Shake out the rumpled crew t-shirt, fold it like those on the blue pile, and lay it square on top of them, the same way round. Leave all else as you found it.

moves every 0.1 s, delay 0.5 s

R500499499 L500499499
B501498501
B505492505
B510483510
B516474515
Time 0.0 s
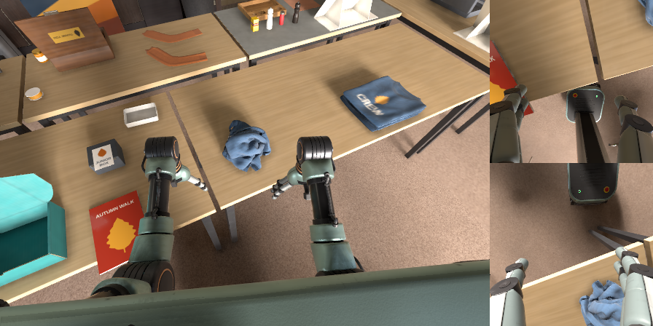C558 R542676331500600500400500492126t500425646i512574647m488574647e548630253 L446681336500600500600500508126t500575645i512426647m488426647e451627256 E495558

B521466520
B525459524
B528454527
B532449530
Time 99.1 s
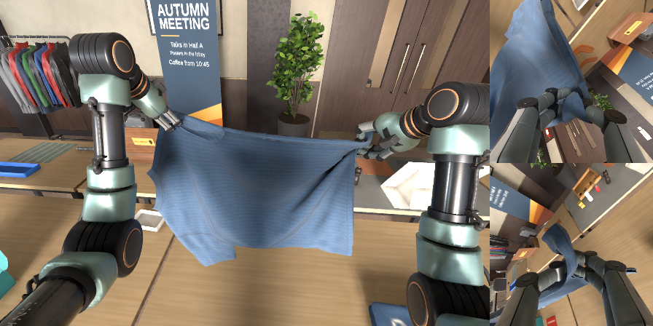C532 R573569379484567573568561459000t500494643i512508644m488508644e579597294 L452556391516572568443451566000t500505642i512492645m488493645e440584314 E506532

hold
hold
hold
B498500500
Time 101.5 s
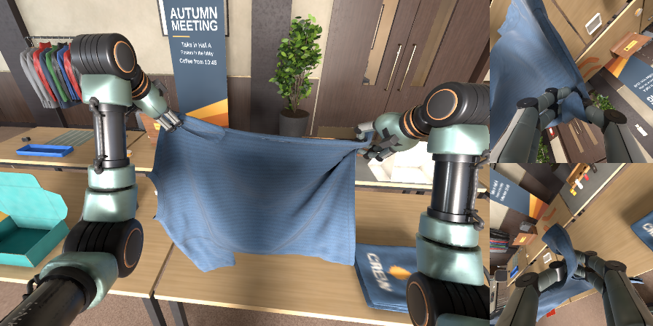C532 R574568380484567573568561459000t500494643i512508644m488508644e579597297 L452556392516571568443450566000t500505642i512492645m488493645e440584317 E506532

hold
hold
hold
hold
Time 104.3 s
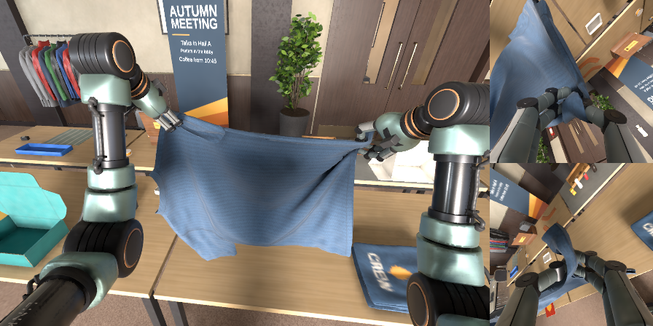C532 R574569379484567573568561459000t500494643i512508644m488508644e579597294 L452556391516572568443451566000t500505642i512492645m488493645e440584314 E506532

R500499496 L499500496501500500500
R499503487502501501500 L499504487503500500500
R498508477503503502500 L498508477506501501500
R497511471504504503500 L497511472508501501500
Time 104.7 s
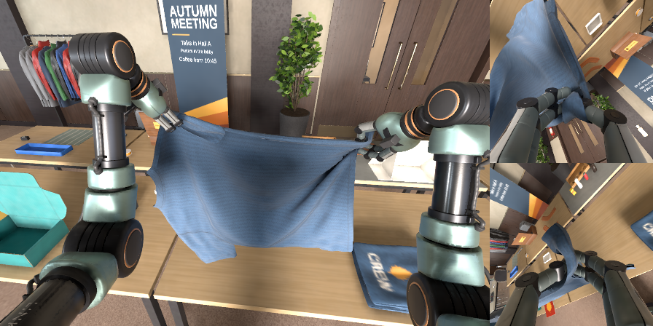C532 R574569379484567573568561459000t500494643i512508644m488508644e579597294 L452556391516572568443451566000t500505642i512492645m488493645e440584314 E506532

R497512471504503503500 L497513472508502501500
R497515474504503503500 L497515474508502501500
R498517476504503503500 L497517476507501501500
R498518478504503502500 L497518478507501501500
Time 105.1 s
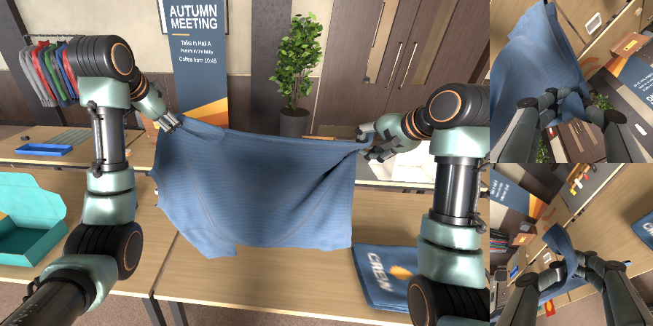C532 R573570377484566573567562459000t500494643i512508644m488508644e579599292 L452557389516571569443450565000t500505642i512492645m488493645e439587313 E506532

R498519478504503502500 L498519479507501501500
R498519480504503503500 L498519481508502501500
R498520481504503503500 L498521481507502501500
R498521482501503502500 L498521482503502502500
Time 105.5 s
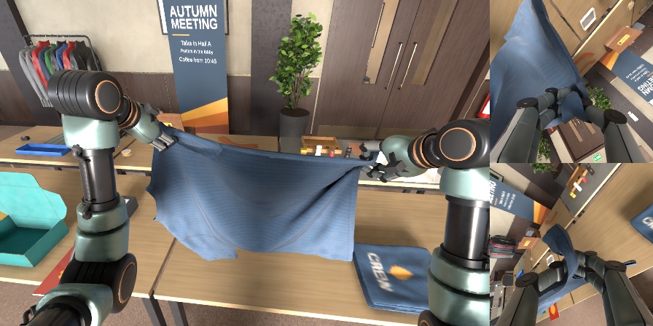C532 R572575366486561578562567459000t500494643i512507644m488508644e583610284 L451563378517562577445441559000t500505642i512492645m488493645e435601307 E506532

R498522484497504502500 L498522484498502504500
R498525486495504502500 L498525486496503505500
R498527487495503502500 L498527487496503505500
R499530487494503502500 L498529487496503505500
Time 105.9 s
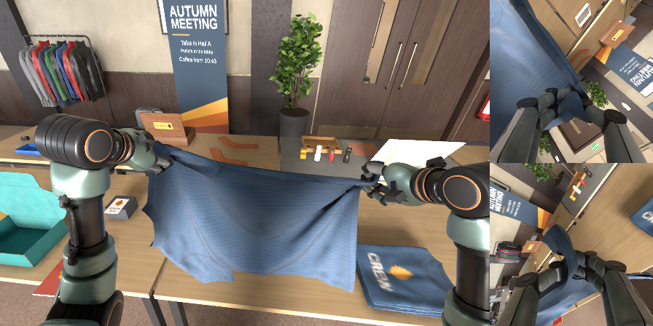C532 R572582359487556582558571461000t500494643i512507644m488508644e587620271 L450570371517555582447435554000t500505642i512492645m488493645e429614296 E506532

R499529486495503502500 L499529487496503505500
R499531487495504502500 L499531487496502505500
R499533488495504502500 L499534487496502505500
R499534489495504502500 L499535489497503505500
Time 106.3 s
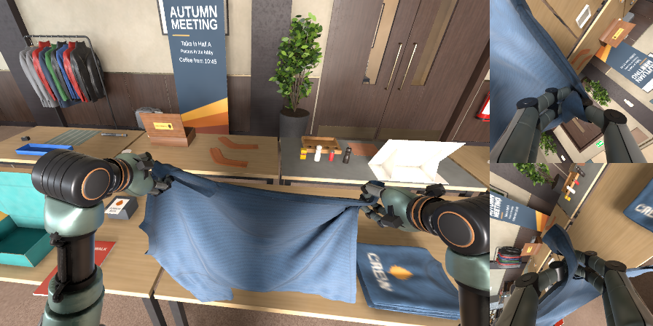C532 R571592352490556582554573458000t500494643i512507644m488508644e586627262 L450580365517553583451431554000t500505642i512492645m488493645e424622287 E506532

R499537490495503502500 L499536491496503505500
R499538492495503502500 L499537492496502504500
R500537494495503502500 L499537493496502504500
R499522496497502501500 L500523495498502503500
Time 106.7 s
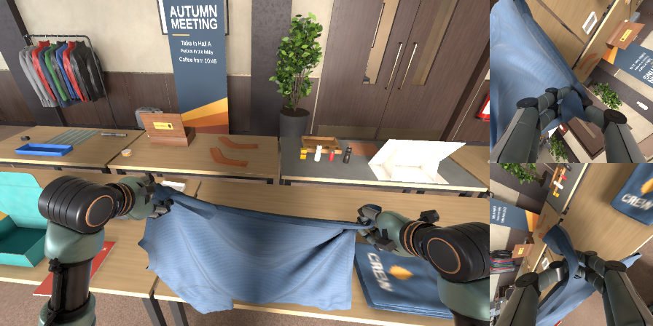C532 R570607346492562578549570448000t500494643i512508644m488508644e583633252 L449595359516560578460431561000t500505642i512492645m488493645e422628277 E506532

R500507497
hold
hold
hold
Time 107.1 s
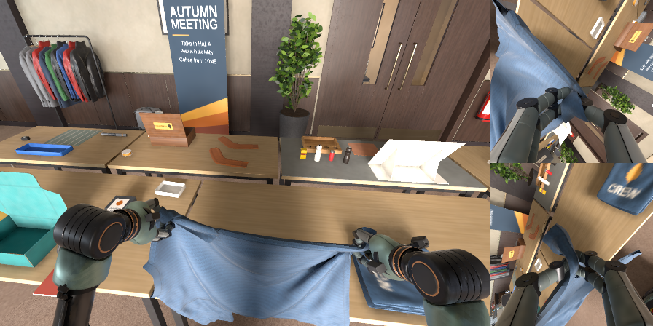C532 R570623343494568573544568441000t500494643i512508644m488508644e578637241 L449611355514565574467432566000t500505642i512492645m488493645e422634265 E506532

hold
L499499498
R500501499 L499501498
R500506499e498508500 L500506498e502508501
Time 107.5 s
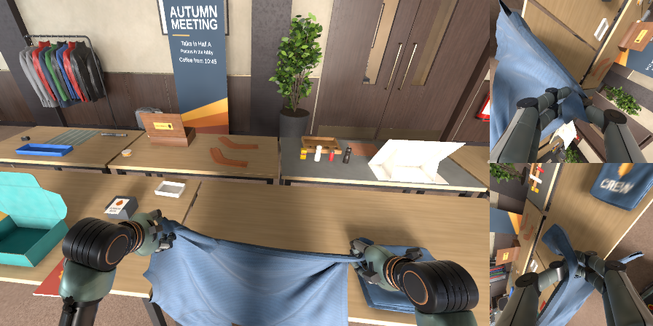C532 R570629342495570571542566438000t500494643i512508644m488508644e576638238 L449617354514567573470433567000t500505642i512492645m488493645e423636261 E506532

R500513499e498515501 L500513499e503515502
R500518499e499520501 L500518499e502519502
R500522499e499521499 L500522499e501521499
R500525498e498523497 L500525499e501523497
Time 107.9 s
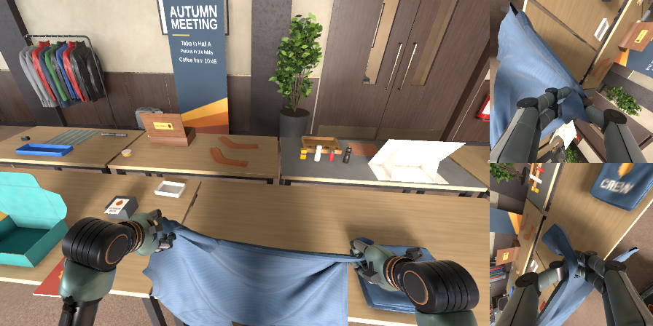C532 R570629342495570571542566438000t500494643i512508644m488508644e576638238 L449617354514567573470433567000t500505642i512492645m488493645e423636260 E506532

R500524498e499522497 L499524498e501522498
R500521498e499521499 L499521498e501521500
R500520499e499521500 L500520498e501521501
R500519499e500521501 L500518499e501521502
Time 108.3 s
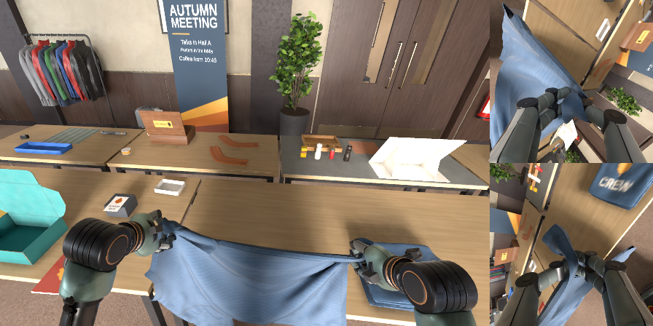C532 R570630342495570572542566438000t500494643i512508644m488508644e575638238 L449617354514567573470433567000t500505642i512492645m488493645e423636260 E506532

R500519499e500521501 L500519499e501520502
R500520499e500522500 L500520499e500521501
R500519499e500521501 L500519499e501521502
R500519498e500521501 L499519499e501520502
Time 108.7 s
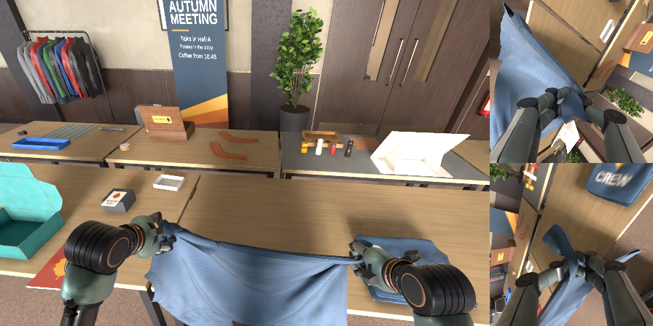C532 R570631342495570572542566438000t500494643i512508644m488508644e575639237 L449619354514567573470433568000t500505642i512492645m488493645e423636259 E506532

R500520498e500521500 L499520498e501521501
R500520499e500521500 L500520498e501521501
R500520499e499521500 L500520499e501521501
R500519499e500521501 L500519499e501521502
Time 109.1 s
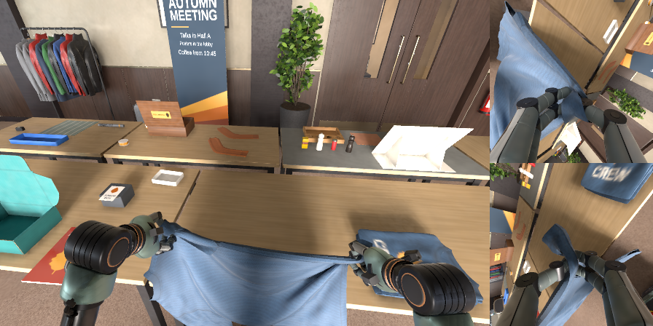C532 R570631342495570572542566438000t500494643i512508644m488508644e575639237 L449619354514567573470433568000t500505642i512492645m488493645e423636259 E506532

R500519499e500521501 L500519499e500521502
R500519499e500521501 L500519499e500521502
R500518499e500521501 L499519499e500521502
R500515499e501520504 L499515498e500520505
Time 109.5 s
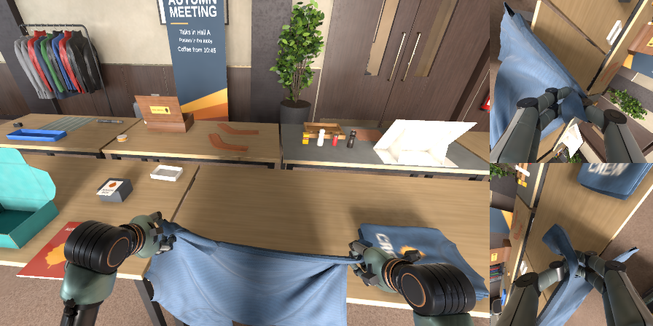C532 R570631342495570572542566438000t500494643i512508644m488508644e575639237 L449619354514567573470433567000t500505642i512492645m488493645e423636259 E506532

R500509499e501515504 L500509498e501515506
R500503499
hold
hold
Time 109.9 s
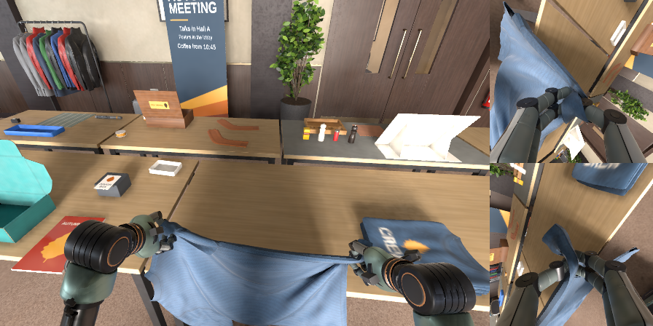C532 R570631342495570572542566438000t500494643i512508644m488508644e575639237 L449618354514567573470433568000t500505642i512492645m488493645e423636259 E506532

hold
hold
hold
E497508
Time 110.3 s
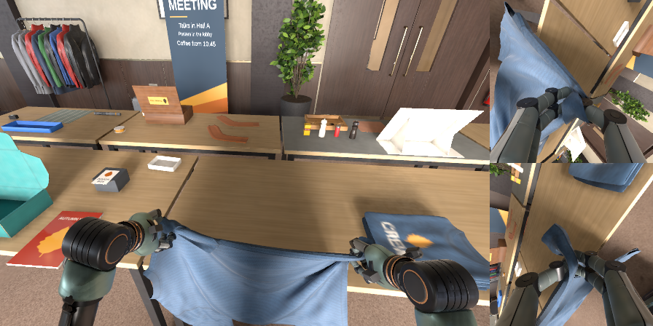C532 R570629342495570572542566438000t500494643i512508644m488508644e575638239 L449617354514567573470433568000t500505642i512492645m488493645e423636261 E506532

E490529
E482554
E478567
E481559
hold
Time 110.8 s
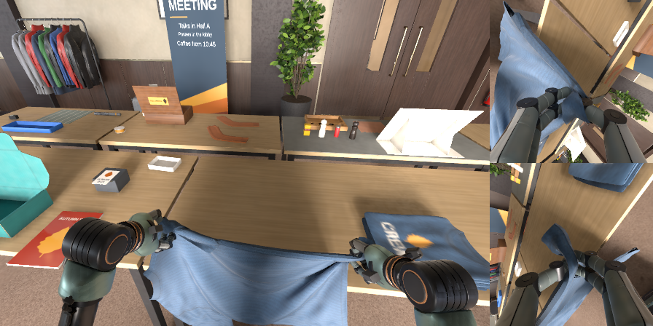C532 R570629342495570571542566438000t500494643i512508644m488508644e575638239 L449617354514567573470433567000t500505642i512492645m488493645e423636261 E506532

hold
hold
hold
hold
